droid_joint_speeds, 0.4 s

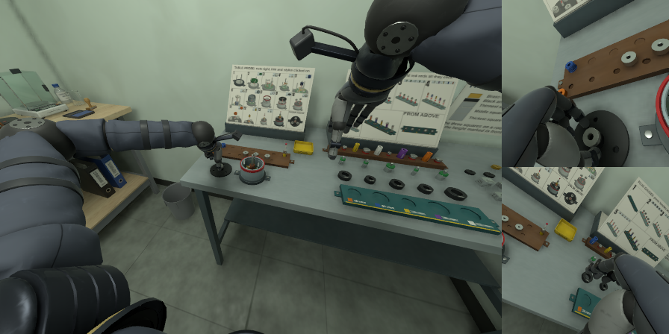R joints 119 18 -80 97 -97 96 -104, 495 7 270, 0 0 -100, 100 5 0, 96, tips 15 -12 123, 21 106 124, 4 106 125, -13 107 122, -28 104 102. L joints 116 65 -123 107 61 -65 82, 568 378 29, 2 -5 -100, -86 -51 0, 17, tips 15 -24 124, 15 -70 126, 7 -43 70, -10 -40 63, -21 -39 56. Torso joints 606. Camera 129 36 449, 71 33 -62, 42 -91 0

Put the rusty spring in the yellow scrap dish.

[-0.01, 0.00, 0.00, 0.00, 0.00, -0.01, 0.00, 0.00, 0.000, 0.000, 0.000, 0.000, 0.000, 0.000, 0.000, 0.000, 0.000, 0.000, 0.000, 0.000, 0.000, 0.000, 0.000, 0.25, -0.15, 0.18, -0.04, 0.33, -0.32, -0.12, 0.82, 0.000, 0.000, 0.000, 0.000, 0.004, 0.000, 0.001, 0.001, 0.003, 0.000, 0.000, 0.006, -0.001, 0.000, 0.003, 0.002]
